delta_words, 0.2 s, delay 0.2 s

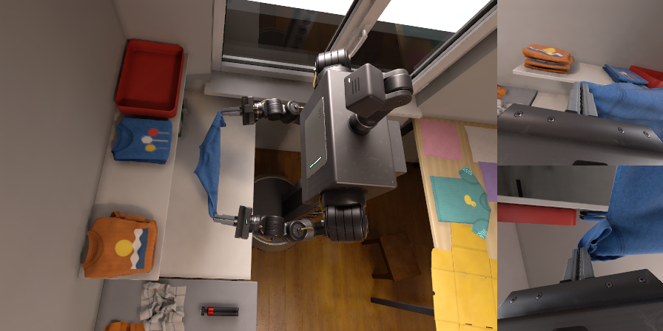R 51 1039 600, -99 7 -9, 11 29 -95, 4. L 36 1040 162, -99 7 15, 15 0 99, 3. Base. Camera 1434, 13 93 33, 99 -14 0

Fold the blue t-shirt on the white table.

R right 0 tipaway 0 close 4 L right 0 close 3 B500500500
